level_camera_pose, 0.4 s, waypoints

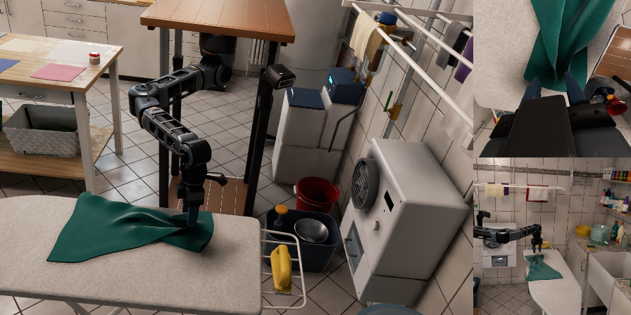R -55 807 871, -3 100 -4, -34 3 94, 50. Camera 1769, 6 55 83, 99 -11 0
R486702468497600496466503594050

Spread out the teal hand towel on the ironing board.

R494702470499600500478500598050
